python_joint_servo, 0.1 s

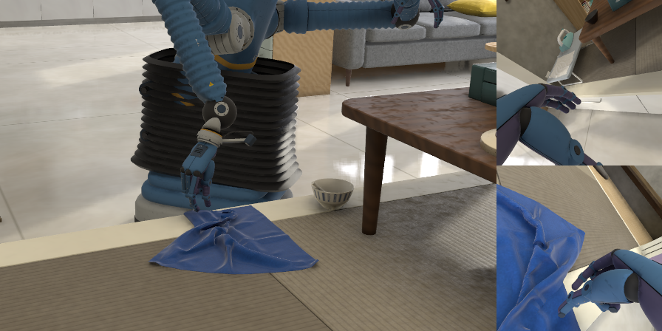R joints 39 127 -66 112 68 -43 127, 324 -913 58, 1 4 -100, -24 -97 -4, 14, tips 16 20 145, 15 64 142, 6 34 79, -9 31 70. L joints 121 21 -58 114 62 -116 76, 703 -27 427, 0 0 -100, -100 0 0, 116, tips 15 27 139, 23 -111 142, 6 -111 142, -10 -112 137. Torso joints 9. Camera 992 -2520 749, -31 90 -32, 94 33 2
right.servo_j([0.689, 2.221, -1.157, 1.957, 1.180, -0.751, 2.215])
right.gripper.move(0.014)
right.move_thumb(0.016, 0.020, 0.145)
right.move_index(0.015, 0.064, 0.142)
right.move_middle(0.006, 0.034, 0.079)
right.move_ring(-0.009, 0.031, 0.070)
left.servo_j([2.107, 0.374, -1.015, 1.981, 1.089, -2.022, 1.327])
left.gripper.move(0.116)
left.move_thumb(0.015, 0.027, 0.139)
left.move_index(0.023, -0.111, 0.142)
left.move_middle(0.006, -0.111, 0.142)
left.move_ring(-0.010, -0.112, 0.137)
torso.move(0.009)

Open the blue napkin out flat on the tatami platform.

right.servo_j([0.708, 2.239, -1.205, 1.967, 1.116, -0.686, 2.198])
right.gripper.move(0.016)
right.move_thumb(0.015, 0.018, 0.145)
right.move_index(0.014, 0.064, 0.142)
right.move_middle(0.006, 0.034, 0.080)
right.move_ring(-0.009, 0.032, 0.071)
left.servo_j([2.107, 0.373, -1.015, 1.980, 1.088, -2.022, 1.326])
